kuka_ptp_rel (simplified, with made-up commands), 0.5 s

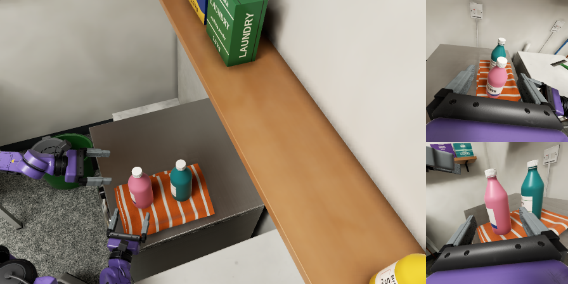R joints 77 93 42 129 -107 65 129, 412 -302 125, 96 29 0, 29 -96 0, 94. L joints 50 14 112 110 -145 -55 -130, 482 -182 246, 54 -77 -34, -82 -58 0, 94. Torso joints 830. Camera 56 -666 1235, 55 17 -82, 39 -92 7

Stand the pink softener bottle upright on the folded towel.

R: PTP_REL {A1 0.11, A2 0.00, A3 0.12, A4 0.00, A5 0.22, A6 -0.22, A7 0.08}
L: PTP_REL {A1 -0.41, A2 5.55, A3 1.41, A4 6.71, A5 2.52, A6 -1.78, A7 0.86}
